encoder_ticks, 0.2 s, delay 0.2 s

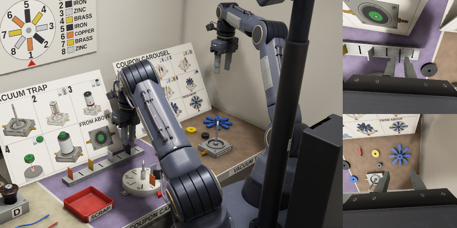R joints 12 37 -17 46 -8 89 -26, 546 -471 241, 0 0 -100, 0 -100 0, 50. L joints -24 64 0 59 -20 67 34, 576 -27 72, 0 0 -100, -1 -100 0, 20. Torso joints 506. Base. Camera -566 938 930, 62 -64 -45, -70 -71 5
2190,2474,1857,2576,1960,3055,1756,50,1772,2773,2053,2725,1818,2806,2433,20,506,0,0,2048

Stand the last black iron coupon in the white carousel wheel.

2190,2474,1857,2576,1960,3055,1756,50,1779,2792,2049,2734,1815,2776,2434,20,506,0,0,2048
